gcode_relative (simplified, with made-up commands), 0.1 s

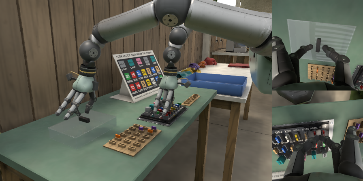R 456 85 57, 2 12 -99, 18 98 12, 0, tips 0 -3 143, 23 87 142, 0 7 147, -23 78 145. L 735 323 89, 18 5 -98, -17 -98 -8, 26, tips 0 23 144, 23 -99 133, 0 -21 146, -23 -101 131. Base. Camera 262 951 373, 36 -90 -26, -93 -37 -1

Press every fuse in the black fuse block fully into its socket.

T1 G91 G1 X1.3 Y6.8 Z-1.2
T2 G91 G1 X0.0 Y0.0 Z0.0 A0.0 B0.0 C0.0 S26.1
